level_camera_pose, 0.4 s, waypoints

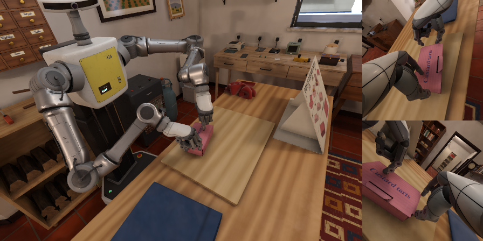R 4 517 485, 29 95 -10, 91 -30 -30, 28, tips 14 20 134, 16 80 135, 7 47 80, -11 43 71. L 56 503 629, -2 99 10, -18 -10 98, 28, tips 14 -21 134, 16 -84 136, 6 -47 80, -11 -44 72. Base. Camera 581, -5 61 79, 100 8 0
R501629371529595490591470470028t500500500i500500500m500500500r500500500 L514626407498599510482490598028t500500500i500500500m500500500r500500500 B500500500

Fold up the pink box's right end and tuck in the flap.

R501628373533594489589465471026t500501500 L514628407498599513482487597027i500503500
